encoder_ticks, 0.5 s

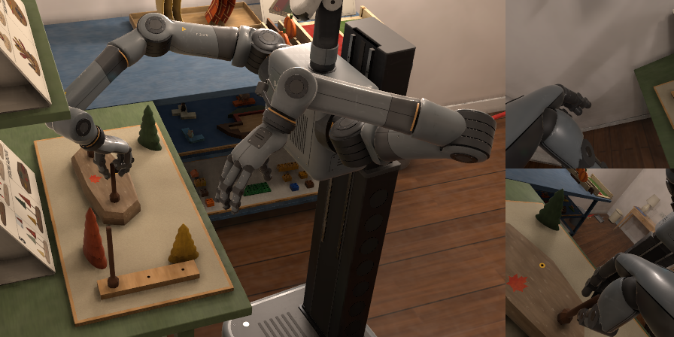R joints 93 49 -105 65 -57 105 14, 530 -191 142, 1 1 -100, -97 -23 -1, 18, tips 17 30 123, 25 64 125, 6 64 124, -13 40 66. L joints 67 130 -29 140 109 -76 59, 416 315 417, 0 0 -100, -96 -28 0, 96, tips 17 13 122, 29 -106 123, 6 -107 125, -18 -107 121. Torso joints 627. Camera 964 1304 1297, -40 -70 -59, -89 46 5
3103,2602,854,2784,1397,3247,2211,18,17,30,123,25,64,125,6,64,124,-13,40,66,2805,3524,1717,3637,3288,1188,2719,96,17,13,122,29,-106,123,6,-107,125,-18,-107,121,627

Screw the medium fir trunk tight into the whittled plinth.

3209,2623,817,3013,1083,3175,1733,18,17,30,123,25,64,125,6,64,124,-13,40,67,2805,3522,1719,3637,3288,1186,2719,96,17,13,122,29,-106,123,6,-107,125,-18,-107,121,626
